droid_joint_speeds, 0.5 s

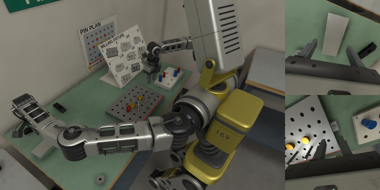R joints 91 38 -89 106 -89 91 -113, 424 -130 101, 0 1 -100, 2 -100 -1, 37. L joints 91 55 -95 52 93 -87 -77, 524 490 76, 0 0 -100, 96 27 0, 83. Torso joints 405. Base. Camera -83 535 740, 48 -56 -67, -74 -67 2

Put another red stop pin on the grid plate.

[-0.01, 0.59, -0.01, -0.04, -0.03, -0.02, -0.46, 0.66, 0.00, 0.00, 0.00, 0.00, 0.00, 0.00, 0.00, 0.25, 0.001, 0.000, 0.000, 0.000]
